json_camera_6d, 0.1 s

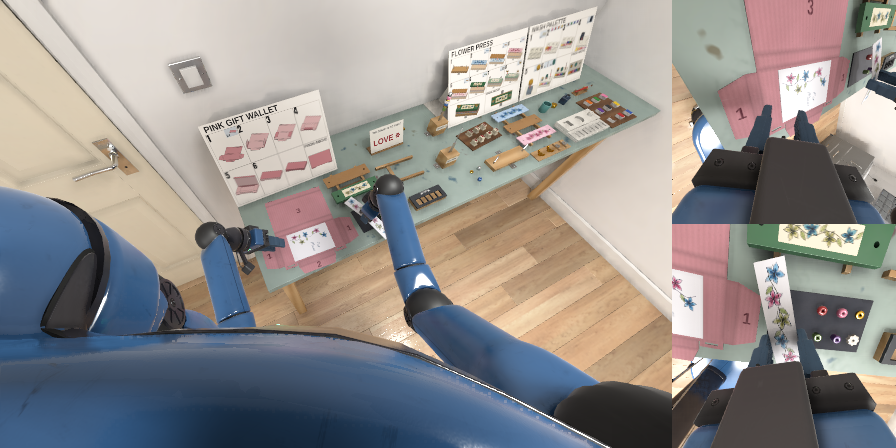R 114 -29 907, -11 29 95, 71 -64 28, 37. L -193 68 855, 56 16 81, 81 -34 -49, 35. Base. Head 13 61. Camera 844, 0 -49 -87
{"right": {"position": [0.114, -0.029, 0.907], "rotation": [-0.693, -0.708, 0.137, 0.713, -0.645, 0.277], "gripper": 0.037}, "left": {"position": [-0.193, 0.068, 0.855], "rotation": [-0.192, -0.928, 0.320, 0.807, -0.335, -0.486], "gripper": 0.035}, "base": [0.000, 0.000, 0.000], "head": [0.225, 1.064]}

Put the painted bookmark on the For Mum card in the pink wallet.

{"right": {"position": [0.076, -0.018, 0.903], "rotation": [-0.827, -0.559, 0.059, 0.544, -0.769, 0.336], "gripper": 0.035}, "left": {"position": [-0.205, 0.073, 0.854], "rotation": [0.019, -0.970, 0.243, 0.879, -0.100, -0.465], "gripper": 0.035}, "base": [0.000, 0.000, 0.000], "head": [0.224, 1.064]}
